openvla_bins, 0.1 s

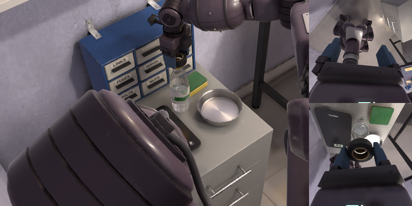R 70 -144 1352, 10 66 74, 59 -64 49, 61. L 19 207 761, 10 66 75, 20 -75 63, 94. Camera 1759, -10 -66 -75

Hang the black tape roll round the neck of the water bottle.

128 129 130 128 128 128 135 128 128 128 128 128 128 255
